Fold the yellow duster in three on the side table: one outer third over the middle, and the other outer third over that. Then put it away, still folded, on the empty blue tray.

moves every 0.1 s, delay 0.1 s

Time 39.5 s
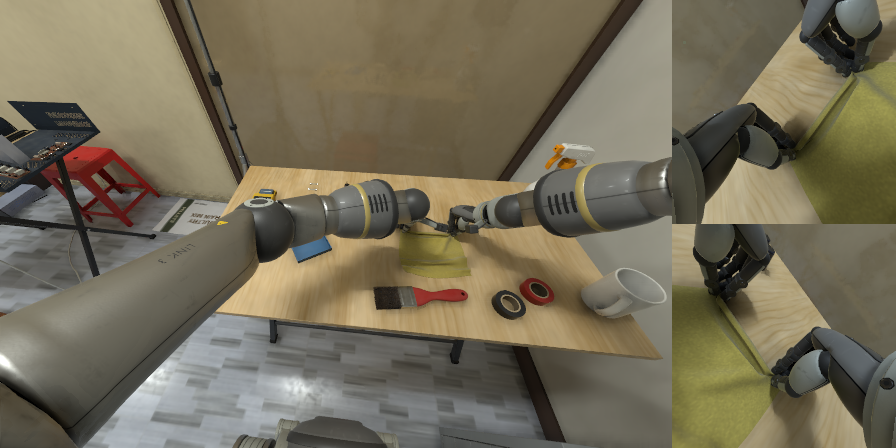C549 R586626357500600499475501597000t512528604i518538604m504538605r489539603l477540592e605522287 L553626358499600500463499407000t511469605i518458605m503459606r489462602l476460591e473563306

R500480487508500499500 L498478487508500499500
R499482481509500500500 L498481481510500499500
R498490476510500500500 L498490477510500500500
R499499474510500500500e526523460 L498499475510500500500e491505500
R500506474510500499500e519524465 L498506474510500499500e494508497
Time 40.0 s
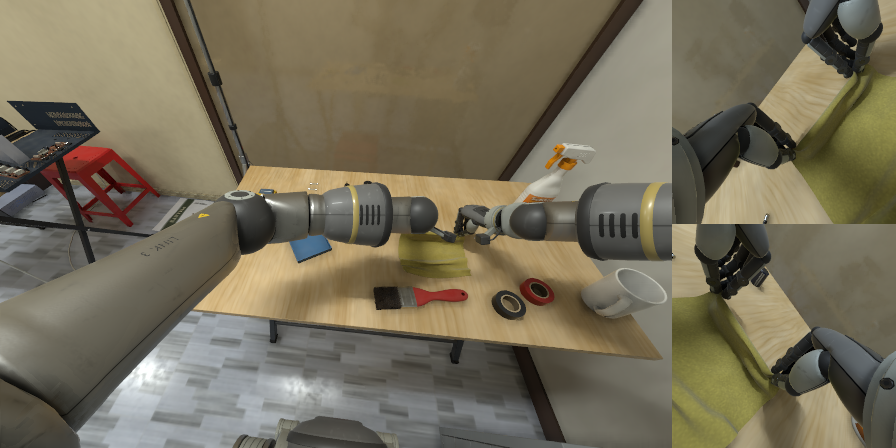C549 R585617347502599516475485596000t513530604i519539604m504538605r489539603l477540592e622527265 L552617350500599517463516408000t511469605i518458606m503459606r489462602l476460591e465562308

R499510479508500499500e512521474 L498511478508500499500e497511495
R500514485505500500500e505513488 L499515485504500500500
R500512492e500506498 L499513492
Re499502501
R500502499 L499502499
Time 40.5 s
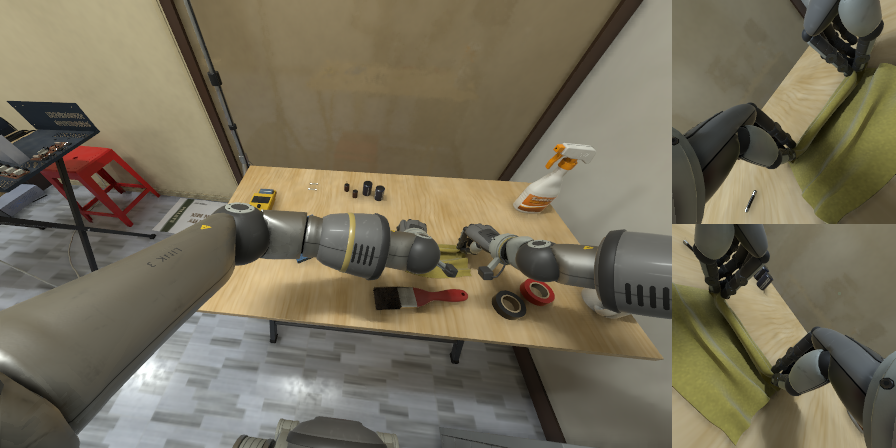C549 R585622339502597526475475594000t513530604i519539604m504538605r489538603l477540592e625534258 L551622341501596526463525410000t511468605i518458606m503459606r489462602l476460591e464566306

R500502499500500500500
R500502500
hold
hold
Rm500497499l500501500 L500501500t502486495i498507497r500499500l500499501
Rt501504498i499502500m499505500r500507501l498506501 Lt502495498i499499500m501497500r500493501l498493502
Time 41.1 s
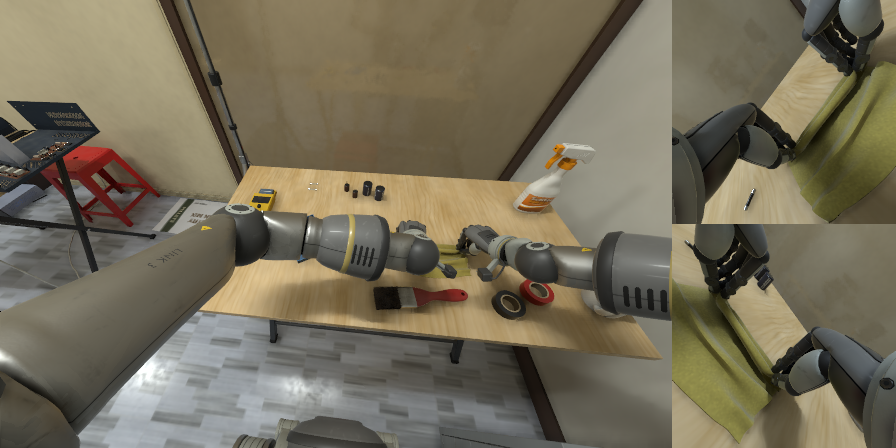C549 R585622339502597526475475594000t513530604i519539604m504538605r489538603l477540592e625534258 L551622341501597526463525410000t511468605i518458606m503459606r489462602l476460591e464566306

Rt500493500i500515501m499519502r498518501l498515502 Lt501508500i500487501m500488500r499484502l499483501
Rt500486501i500521501m500520501r500522500l500522500 Lt501516500i500481500m500478501r500478500l501478500
Rt500485501i499517500m500514500r500515500 Lt500517501m500482500r500484500
Rt500491501i499512500m500509499r502507499 Lt500510500i500490499m501490499r501493499l501492499
Rt500497500i499505500r501504499l501504499 Lr501495499l501497499
